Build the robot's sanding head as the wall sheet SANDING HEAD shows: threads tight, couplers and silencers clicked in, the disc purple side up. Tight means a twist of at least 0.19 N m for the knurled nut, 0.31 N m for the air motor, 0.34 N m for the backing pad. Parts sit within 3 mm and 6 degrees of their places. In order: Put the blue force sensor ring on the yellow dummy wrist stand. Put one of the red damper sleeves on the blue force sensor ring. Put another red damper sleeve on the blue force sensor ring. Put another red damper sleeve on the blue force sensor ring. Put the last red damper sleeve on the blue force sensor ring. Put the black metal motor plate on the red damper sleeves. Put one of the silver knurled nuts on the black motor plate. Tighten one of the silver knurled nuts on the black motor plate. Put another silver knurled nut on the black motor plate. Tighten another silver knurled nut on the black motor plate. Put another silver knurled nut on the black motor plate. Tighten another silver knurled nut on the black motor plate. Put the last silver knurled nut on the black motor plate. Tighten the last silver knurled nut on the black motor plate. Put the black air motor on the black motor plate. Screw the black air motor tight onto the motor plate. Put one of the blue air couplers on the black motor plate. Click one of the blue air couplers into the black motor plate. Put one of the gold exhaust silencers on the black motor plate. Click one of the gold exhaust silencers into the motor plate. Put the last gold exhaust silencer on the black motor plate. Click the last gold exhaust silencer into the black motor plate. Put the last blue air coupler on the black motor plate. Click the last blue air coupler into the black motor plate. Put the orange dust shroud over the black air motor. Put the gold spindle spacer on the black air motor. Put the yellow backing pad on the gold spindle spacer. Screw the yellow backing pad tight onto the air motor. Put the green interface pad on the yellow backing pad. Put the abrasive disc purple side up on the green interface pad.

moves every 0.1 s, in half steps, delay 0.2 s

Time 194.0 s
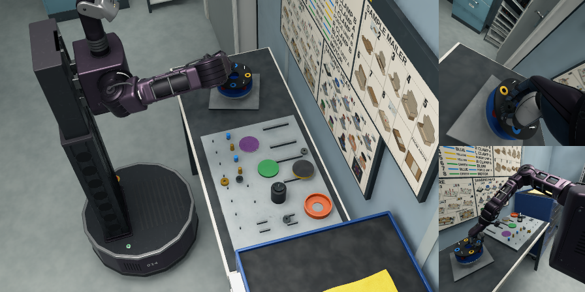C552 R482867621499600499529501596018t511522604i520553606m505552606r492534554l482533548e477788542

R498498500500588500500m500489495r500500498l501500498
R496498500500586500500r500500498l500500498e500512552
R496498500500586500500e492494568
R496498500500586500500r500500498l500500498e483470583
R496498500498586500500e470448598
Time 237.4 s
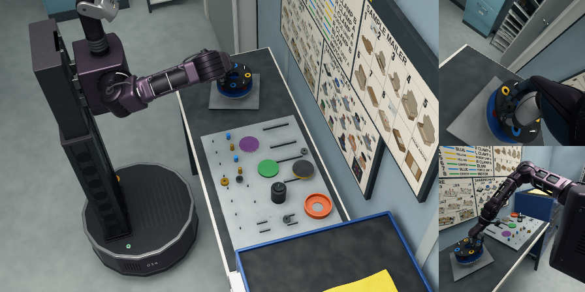C552 R482867621500600500509500600022t512520605i520555606m505554606r492534556l482533550e474781547

R496500500498526500500t501510498i500494499m500496498r500500498l500500498
R496500498498544500500t501512497i500493498m499495497l501500498
R498500498500566500500t502513497m499493497r500500497
R500498500502580500500t503514497i499492498m499491497l501500498
R500498500502582498500t504515496i498491497m500490496r500500498
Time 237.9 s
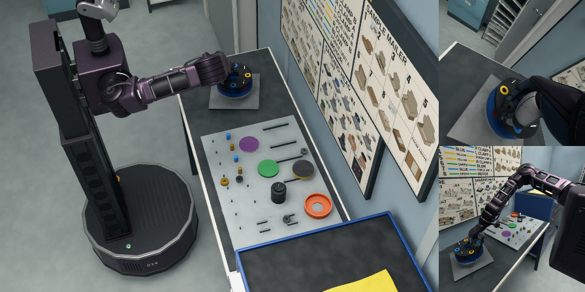C552 R481867621499600499532501595019t511522604i520554605m505553605r492534554l482533548e477788542

R498498500500582498500t504518495i498490497r500500498l500500498e503524534
R498500500500582500500t503519494i498489497m500490496r500500498l500500498e498504554
R498500500500582500500r500500498e493498564
R496500500498582500500m499491496r500500498l500500498e486486575
R496500500498582500500i498490496r500500498e475464588
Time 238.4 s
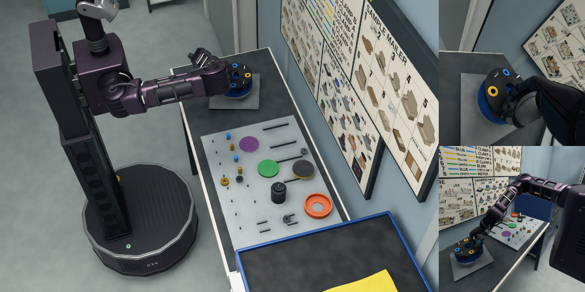C552 R482867620499600501586500550018t513522604i520553605m505552605r492534551l482533545e477794550

R498500500498582500500e462446597
R498500500498582500500e465468583
R498498500498582500500r499501499l500501499e468484572
R498500498498584500500e464484571
R500500498498582500500e458478571
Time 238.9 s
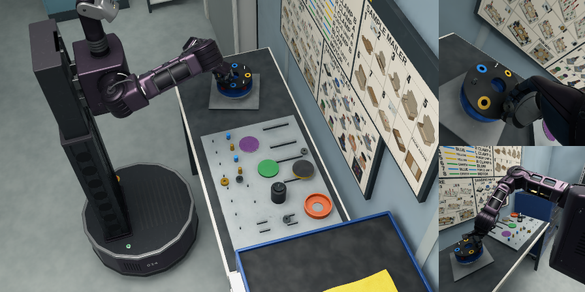C552 R481867620499600501598501481017t512522604i519553605m504551605r492533548l482533544e470786571

R500498500500570500500e461484557
R500498500500554500500t502520493m501493497r500501499l500501500e470490542
R500498500500534500500e482496525
hold
hold
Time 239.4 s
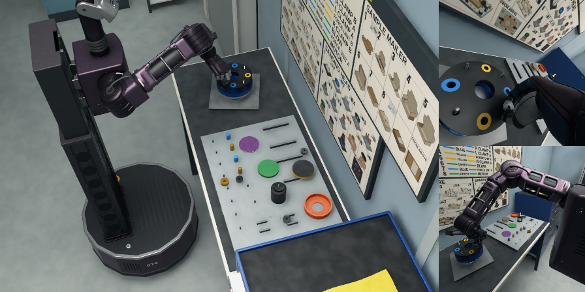C552 R481867620500600501571501429018t512522604i519553605m505551605r491535547l482535543e462783583

hold
Rt503513497i499494498m499495498r500501500
Rt501503500i500499500m500499500r500501500
Rt500499500i500502500m500502500r500499500
Rt500497500i500504500m501504500r500499500
Rt500495500i500507500m500509500r500499501l500500501
R498500500t501494500i500507500m500509500r500500503l500498502
Rt502497500r500499503l501497503
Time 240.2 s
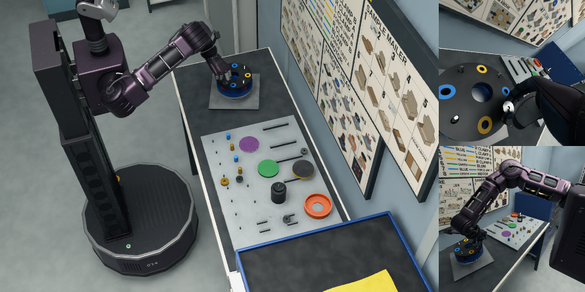C552 R481867620500600501568501427024t511519604i519556605m506555605r492535547l482535543e462783584

Rt502500500i500503500r500499505l500499503
R498500500500494500500l500500503
R498500500500478500500r500500503l501499502e509502487
R500500500500458500500r500500503l501500503e521504470
R500500500500434500500r500500502l500500501e534510451
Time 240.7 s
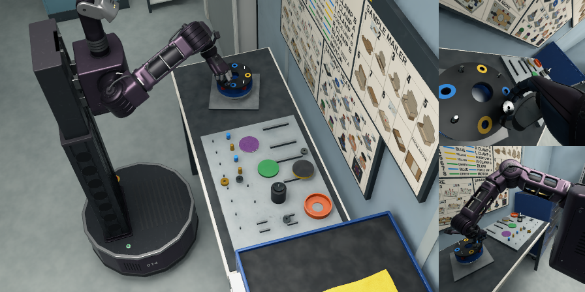C552 R481867620500600500571501429034t513516604i519562605m506563605r492533553l482533547e463783583

R498500500500416500500l500500501e544516433
R498500502500408500500l500500501e538508431
R498498502502408500500e528496434
R498498502502408500500e524496430
R496500502500408500500e529514416
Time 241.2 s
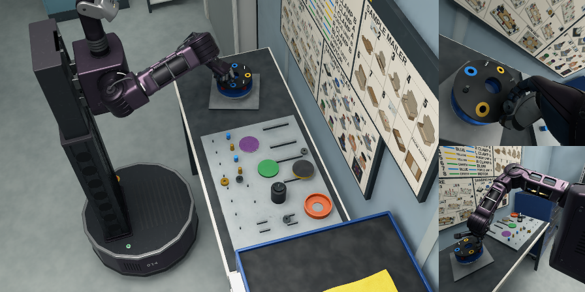C552 R482867620499600500599501487034t513516604i519562605m506563605r492533555l482533550e471784568

R498500502500408500500e532536404
R500500500502408500500e523528412
R500500500502408500500e510504429
R498500502500408500500
R498498502500410500500e497484468
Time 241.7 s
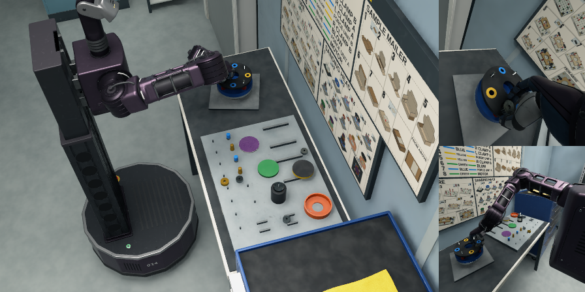C552 R482867621499600500578501563034t513516604i519562605m506563605r492533555l482533550e477788548

R498498502500414502500e495484484
R498498502502430502500e496482500
R502496504502450500500e495486508
R502498504502474500500e498494506
R500500502502490500500
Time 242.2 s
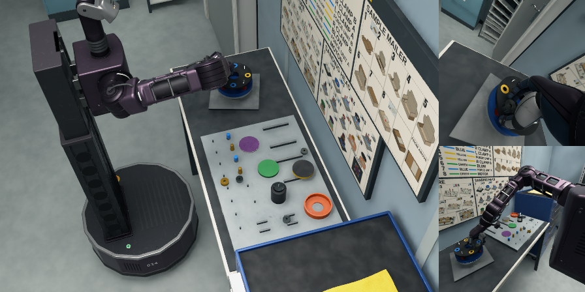C552 R481867621500600499517501598034t513516604i519562605m506563605r492533555l482533550e476784544

hold
hold
hold
Rt500505500i500496500m500495500
hold
Rt500505500i500496500m500495500
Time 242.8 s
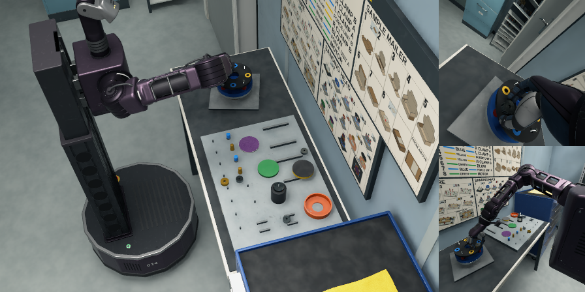C552 R481867621500600500510500600034t513516604i519562605m506563605r492533555l482533550e475784544

Rt500504500i500496500m500495500
Rt500504500i501496500m500495500
Rt500499500i500496500m500495500
Ri500496500m500500499
Rt500502499i500501500m500498499
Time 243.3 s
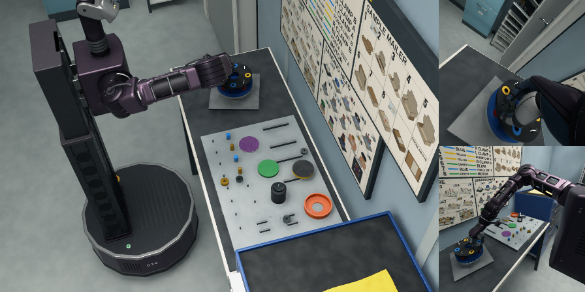C552 R481867621500600500510500600022t513521605i520555605m506555606r492533555l482533550e475784544

Rt500510498i500497499m499495498r500500499l500500499
Rt501516496i499494498m499492497r500500497l500500498
R498500502498508500500t501515496i499493498m499492497l501500498e500500500
R498500502498524500500m500492497r500500497l501500498e505514488
R496500502498544500500l501500498e512538477
R498500500500564500500r500500498l500500498e514554475
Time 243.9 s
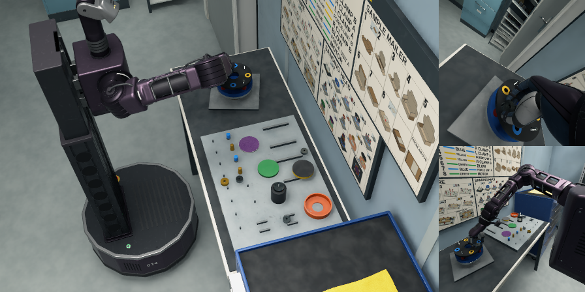C552 R481867621499600499516501599018t512523604i520554605m505554605r492533552l483533548e476785544

R500498500502578498500t503515496i499493498m500491497r500500498l500500498e511552491
R500498500500582498500t503517495i498492498r500500498l500500498
R500498500500582498500t503519494i498491497m500489496r500500498
R500500502500582500500i498490497r500501498l500501498e498510550
R498500500500582500500e493490566
